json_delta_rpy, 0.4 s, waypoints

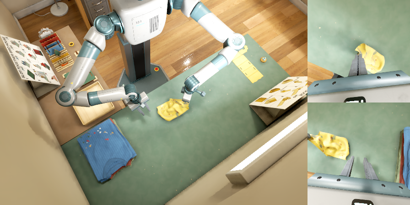R 496 -217 138, 27 21 -94, 8 -98 -19, 37. L 550 61 130, 1 0 -100, 67 -74 0, 2. Base. Camera 897 -388 1452, -31 18 -94, 48 88 1

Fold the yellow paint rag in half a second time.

{"right": {"position": {"x": -19.1, "y": -15.5, "z": 41.9}, "rotation": {"roll": 0.8, "pitch": -8.3, "yaw": 2.7}, "grip": 0.27}, "left": {"position": {"x": -7.4, "y": 0.0, "z": 50.8}, "rotation": {"roll": 0.3, "pitch": 0.7, "yaw": 2.0}, "grip": 0.00}}
